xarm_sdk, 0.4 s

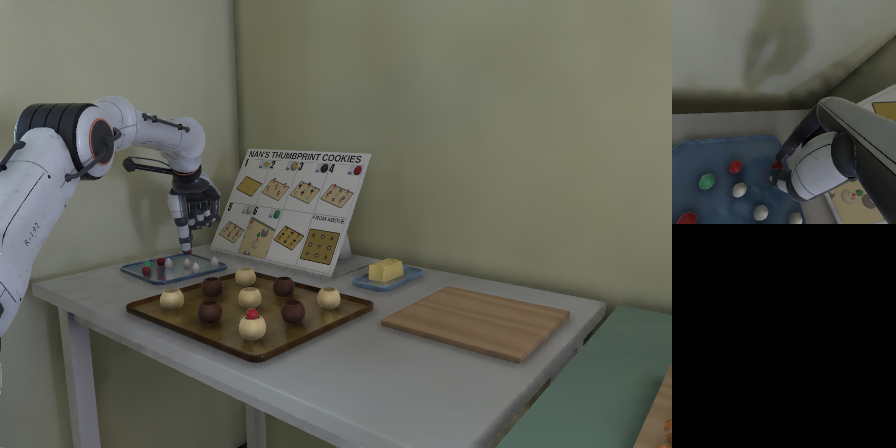R 756 453 48, 0 0 -100, 76 65 0, 2, tips 22 48 176, 23 80 178, 9 61 100, -14 57 90, -30 56 80. Base. Camera -85 -568 343, 81 56 -19, 57 -82 -1
arm.set_servo_cartesian([756.1, 452.6, 48.3, 179.9, -0.2, 130.2])
arm.set_gripper_position(10)
arm.move_thumb(21.6, 47.7, 176.4)
arm.move_index(23.0, 80.0, 178.3)
arm.move_middle(9.1, 61.4, 100.5)
arm.move_ring(-14.1, 56.9, 89.7)
arm.move_little(-29.7, 55.6, 80.3)
base.move(0.0, 0.0, 0.0)

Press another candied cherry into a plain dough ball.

arm.set_servo_cartesian([746.6, 388.0, 90.6, 180.0, 0.0, 129.8])
arm.set_gripper_position(0)
arm.move_thumb(22.5, 60.1, 172.8)
arm.move_index(24.8, 68.1, 174.3)
arm.move_middle(9.2, 61.6, 93.3)
arm.move_ring(-13.9, 57.8, 82.9)
arm.move_little(-29.6, 57.3, 74.7)
